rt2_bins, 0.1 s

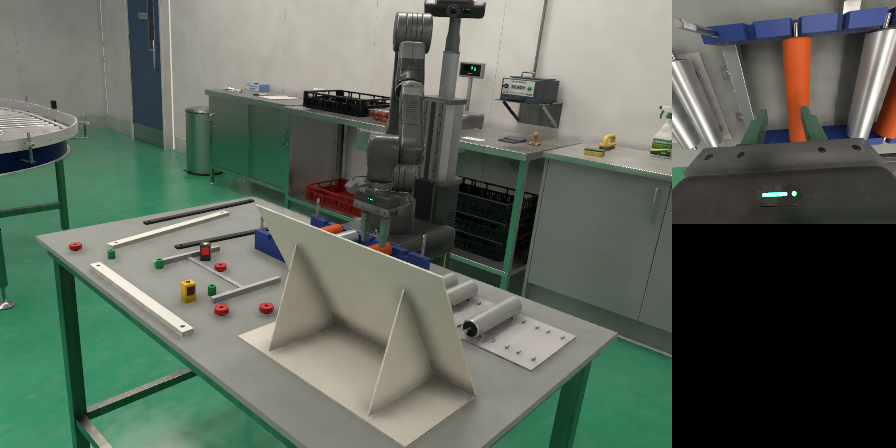R 394 214 101, 0 -1 -100, -1 -100 1, 47. Base. Camera 1420 1067 569, -69 -66 -31, -71 71 6

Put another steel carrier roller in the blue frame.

0 128 147 128 128 128 128 146 128 128 128
